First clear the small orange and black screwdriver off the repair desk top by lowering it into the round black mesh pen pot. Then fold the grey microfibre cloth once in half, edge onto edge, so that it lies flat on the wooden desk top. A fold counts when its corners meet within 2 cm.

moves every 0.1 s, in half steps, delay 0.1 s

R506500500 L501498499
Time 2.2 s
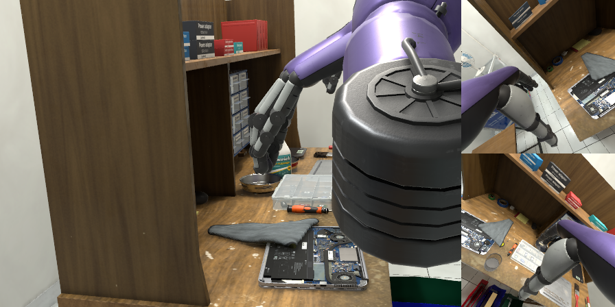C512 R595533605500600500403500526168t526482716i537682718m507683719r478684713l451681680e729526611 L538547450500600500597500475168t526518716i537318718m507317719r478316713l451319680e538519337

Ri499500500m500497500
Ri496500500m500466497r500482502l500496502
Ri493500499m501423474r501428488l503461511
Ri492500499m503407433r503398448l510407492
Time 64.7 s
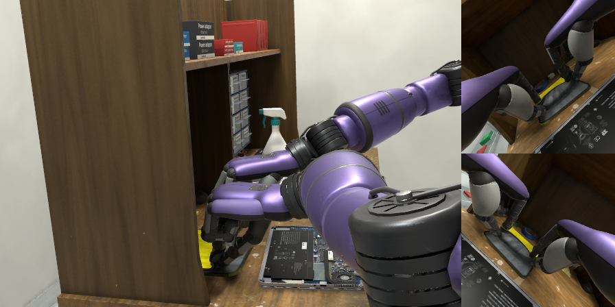C512 R493614552457590495410456491000t526569718i542591721m511591719r482575598l461574589e667533606 L488614511458588520580547463000t526435718i529410720m511421609r482425598l461427589e548550361

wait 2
R485474505 L475470506
R465448511 L449444512
R452430512 L432424515e502460527
R455430509 L435422515e503460528
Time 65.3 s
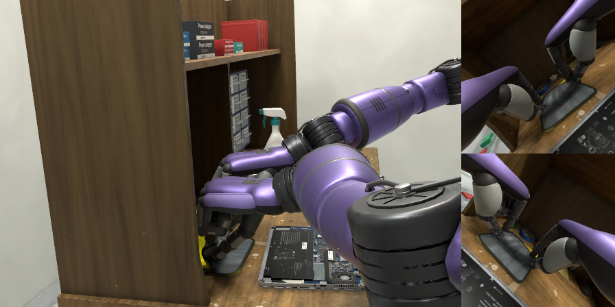C512 R489609554456590495411456491000t526569718i542591721m511591719r482575598l461574589e664531606 L482609513457588519580547463000t526435718i529410720m511421609r482425598l461427589e548547362

R461436509 L444430512e505472524
R473454510 L461448509e506484520
R504496499 L500492497
R537536491e504538501 L539536488
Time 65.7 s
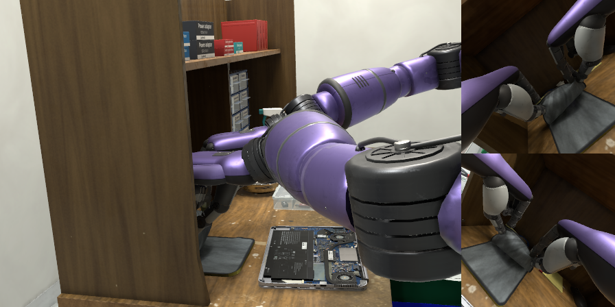C512 R481597555457590495410457491000t526569718i542591721m511591719r482575598l461574589e657520603 L470596516459589518581545463000t526435718i529410720m511421609r482425598l461427589e548538366

R554562488e517560505 L559564485
R551560488e516556504 L558566486
R546558486 L554558488
R542548485 L546548486
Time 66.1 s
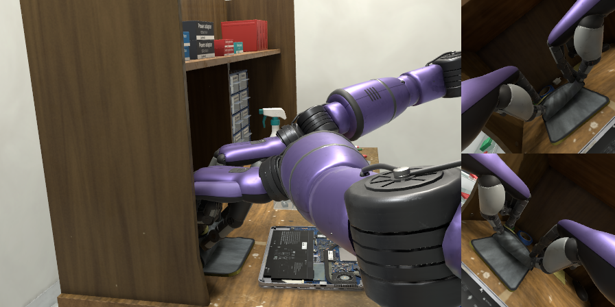C512 R489606554456590496411456492000t526569718i542591721m511591719r482575598l461574589e664528606 L480606513457588521580548464000t526435718i529410720m511421609r482425598l461427589e548546362

R527528492 L527528492
R511510497 L511510497
R503502497 L501500499
hold
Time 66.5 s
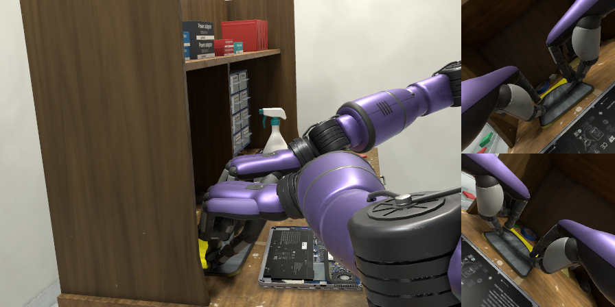C512 R494613552456589496411455492000t526569718i542591721m511591719r482575598l461574589e668534607 L486613512456588521580548464000t526435718i529410720m511421609r482425598l461427589e548551361

hold
hold
Ri496485494 Lt503473491i505526490
Rt502517493i497492496m499495496r500499503l501499502 Lt502481493i503515494m500501503r500501503l501501503
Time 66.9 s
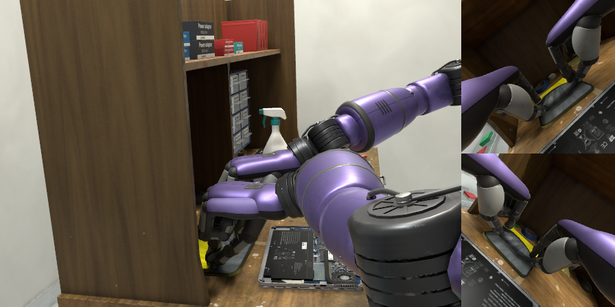C512 R494613552456590495411456491000t526569718i542591721m511591719r482575598l461574589e668533607 L486613512458588520580547463000t527435718i529410720m511421609r482425598l461427589e548550361

Rt501500498i499508500m500508499r500498507l502496509 Lt500497497i498496499m500503512r500501507l502503510
Rt500488500i499515500m500516500r501494512l501497509 Lt497509499i494480501m500500514r501506512l501502510
Rt500485501i500519501m500516501r500497513l501498506 Lt499511500i496481500m500498513r500504513l501503511
Ri500512499m500511501l500499503 Lt499512501i497486499m500498506l501502507
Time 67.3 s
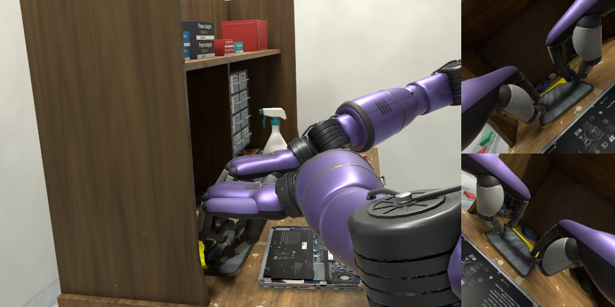C512 R494613552456590495411456491013t527563717i542602720m511603718r483570608l462570598e668533607 L486613512458588520580547463001t526438717i528398720m511423622r483429608l462430598e548550361

Rt500496500i500503499m500503500r500500504l500500503 Lt500504501i499497499m500500503r500500504
Rr500500502l500500503 Li500501500m500501502r500499502
Rm500499500l501500503
Lt500499500m500501502
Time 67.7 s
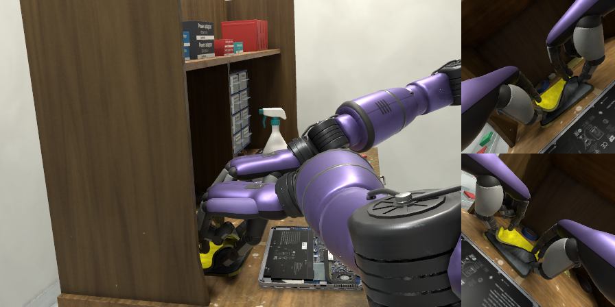C512 R494613552456590495411456491027t526555718i542609720m511609719r483570615l462570601e668533607 L486613512458588520580547463012t526445718i527391720m511422628r483430615l463432604e548550361

Rl501499502 Lm500501502
hold
Rl501499502 Lm499501501
R504494499t500496500i500504500m500505500 L504492499t500503500i499497500
R513474498t500487500i500513500m500513500 L511472494t500512500i499489500e500490503
R523448500501500501500t500487500i500513500m500513500 L520448488501500501500t500514500i499486500e493478496
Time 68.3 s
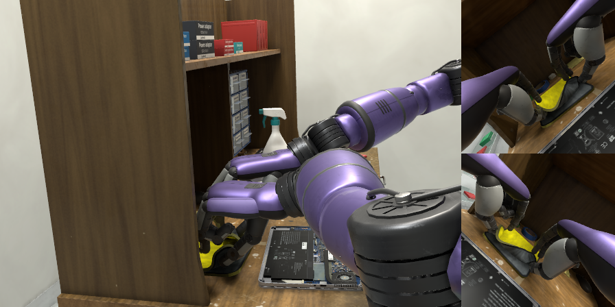C512 R495612552456590495411456491032t526553718i542611719m511611719r483570616l463568604e668533607 L486612511458588520580547464013t526446718i527391720m511424630r483429616l463432604e548550361

R534426502 L529426484e490472490
R542426502500500500500 L535422478e488470486
R544420503 L536418474e488466486
R551420505 L540416470e488464483
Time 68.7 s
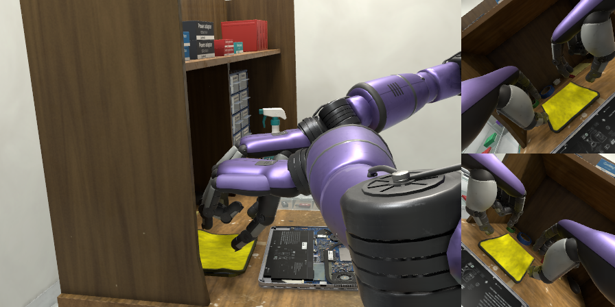C512 R502597553454589496412454492054t526542718i542622720m511622719r483570616l463568604e675527609 L492597508456587522580549464031t526459718i526378720m511424630r483429616l463432604e545544357

R560416507 L549414464e488464480
R571420510 L552418458496500499500e488464480
R574424513 L557424455e488466478
R570430512 L554430455e491468480
